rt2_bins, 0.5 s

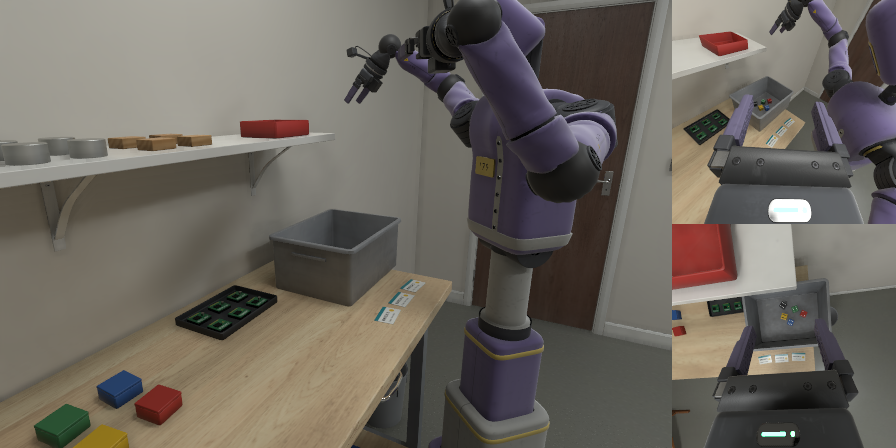R 234 -483 585, 44 -44 -78, -71 -71 0, 68. L 296 82 647, -16 -98 -7, -99 16 4, 68. Camera 638 738 561, -26 -92 -28, -96 27 -1

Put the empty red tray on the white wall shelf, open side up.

0 127 128 128 128 128 128 0 129 127 128 128 128 128 0
